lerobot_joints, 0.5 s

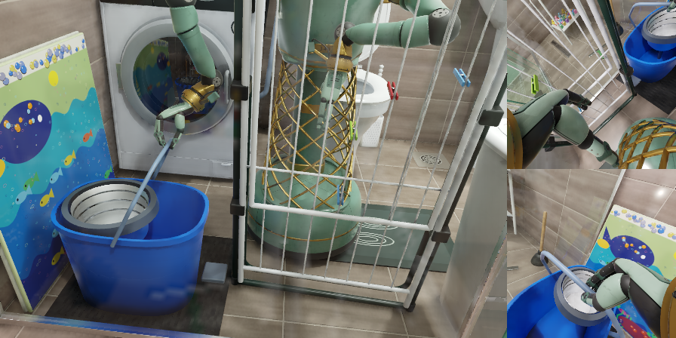R joints 88 46 9 113 8 75 28, 319 -380 448, 42 0 -91, 25 -96 12, 0, tips 12 32 103, 17 46 105, 4 44 103. L joints 77 14 67 135 45 86 -55, 222 -1 527, -35 -6 -93, -93 8 35, 81, tips 13 10 103, 18 -89 104, 3 -89 105. Torso joints 388. Camera 1219 -107 895, -88 -5 -48, -9 99 5
{"right_j1.pos": 87.6, "right_j2.pos": 45.6, "right_j3.pos": 8.6, "right_j4.pos": 112.7, "right_j5.pos": 7.7, "right_j6.pos": 75.1, "right_j7.pos": 27.8, "right_grip.pos": 0, "right_thumb_x.pos": 11.8, "right_thumb_y.pos": 32.2, "right_thumb_z.pos": 103.1, "right_index_x.pos": 17.2, "right_index_y.pos": 46.4, "right_index_z.pos": 105.2, "right_middle_x.pos": 3.6, "right_middle_y.pos": 43.9, "right_middle_z.pos": 103.3, "left_j1.pos": 77.0, "left_j2.pos": 14.1, "left_j3.pos": 67.1, "left_j4.pos": 134.7, "left_j5.pos": 44.9, "left_j6.pos": 86.2, "left_j7.pos": -54.9, "left_grip.pos": 100, "left_thumb_x.pos": 12.7, "left_thumb_y.pos": 10.3, "left_thumb_z.pos": 103.3, "left_index_x.pos": 17.8, "left_index_y.pos": -89.0, "left_index_z.pos": 104.3, "left_middle_x.pos": 3.5, "left_middle_y.pos": -89.5, "left_middle_z.pos": 105.3, "t1.pos": 388.2}

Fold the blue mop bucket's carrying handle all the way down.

{"right_j1.pos": 61.2, "right_j2.pos": 29.4, "right_j3.pos": 27.2, "right_j4.pos": 94.4, "right_j5.pos": 12.9, "right_j6.pos": 78.8, "right_j7.pos": 39.7, "right_grip.pos": 1, "right_thumb_x.pos": 13.6, "right_thumb_y.pos": 41.5, "right_thumb_z.pos": 99.7, "right_index_x.pos": 17.2, "right_index_y.pos": 36.4, "right_index_z.pos": 101.2, "right_middle_x.pos": 3.6, "right_middle_y.pos": 43.5, "right_middle_z.pos": 103.2, "left_j1.pos": 77.0, "left_j2.pos": 14.1, "left_j3.pos": 67.0, "left_j4.pos": 134.8, "left_j5.pos": 44.7, "left_j6.pos": 86.2, "left_j7.pos": -54.8, "left_grip.pos": 100, "left_thumb_x.pos": 12.7, "left_thumb_y.pos": 10.3, "left_thumb_z.pos": 103.3, "left_index_x.pos": 17.8, "left_index_y.pos": -89.0, "left_index_z.pos": 104.3, "left_middle_x.pos": 3.5, "left_middle_y.pos": -89.5, "left_middle_z.pos": 105.3, "t1.pos": 388.4}
